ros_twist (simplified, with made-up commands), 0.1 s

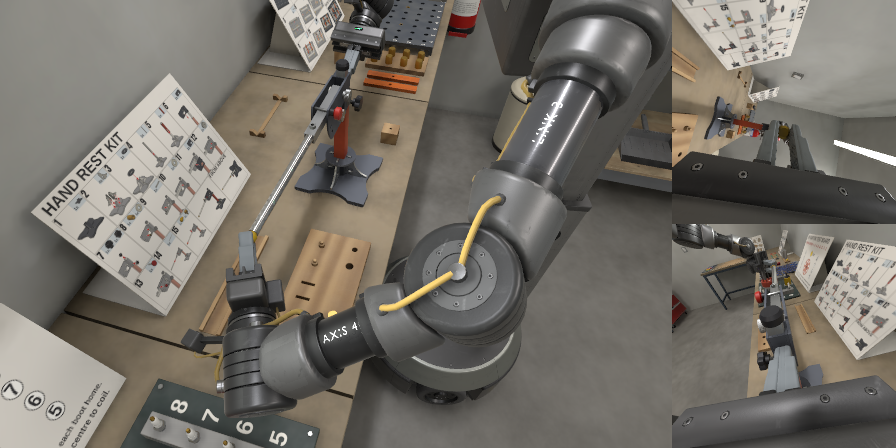R 383 -53 264, 22 88 -42, 97 -24 0, 0. L 494 403 252, 27 -96 4, 1 4 100, 16. Base. Camera 329 781 771, 5 -64 -77, -100 -9 1

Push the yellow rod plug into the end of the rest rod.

right_twist: {linear: {x: 0.004, y: 0.005, z: 0.000}, angular: {x: 0.00, y: 0.00, z: 0.00}}
right_gripper: {position: 0.000}
left_twist: {linear: {x: -0.002, y: -0.009, z: 0.003}, angular: {x: 0.00, y: 0.00, z: 0.00}}
left_gripper: {position: 0.007}
cmd_vel: {linear: {x: 0.000, y: 0.000}, angular: {z: 0.00}}
